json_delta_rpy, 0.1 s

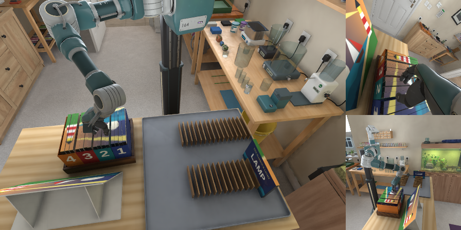R 377 -502 186, 1 7 -100, -67 -74 -6, 32, tips 15 23 125, 24 70 125, 7 70 125, -10 41 64, -22 40 57. Base. Camera 856 -416 757, -60 27 -76, 40 92 1

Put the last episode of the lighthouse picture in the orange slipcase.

{"arm": {"position": {"x": 12.4, "y": 19.7, "z": -0.2}, "rotation": {"roll": 0.2, "pitch": 0.3, "yaw": -6.0}, "ring": {"ring_x": 0.0, "ring_y": 0.1, "ring_z": 0.9}}}
